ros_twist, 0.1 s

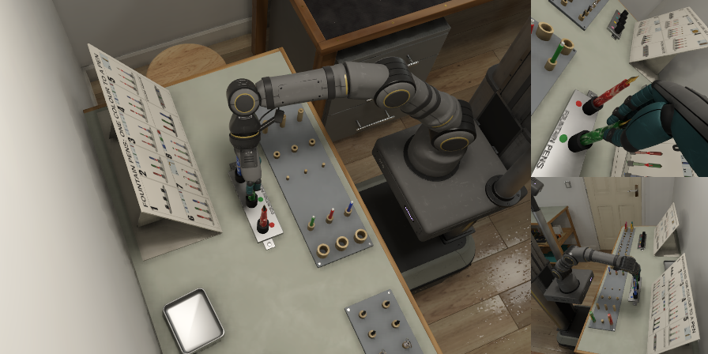R 560 -25 966, 0 0 -100, 29 96 0, 3, tips 13 31 104, 18 47 105, 3 46 105. Base. Camera 776 476 2148, -19 -39 -90, -92 38 3

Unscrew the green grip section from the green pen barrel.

twist: {linear: {x: -0.009, y: -0.001, z: -0.005}, angular: {x: 0.00, y: 0.00, z: 0.00}}
gripper: {position: 0.003}
thumb: {thumb_x: 0.019, thumb_y: -0.055, thumb_z: 0.021}
index: {index_x: 0.001, index_y: 0.046, index_z: 0.025}
middle: {middle_x: 0.000, middle_y: 0.031, middle_z: 0.011}
cmd_vel: {linear: {x: 0.000, y: 0.000}, angular: {z: 0.00}}
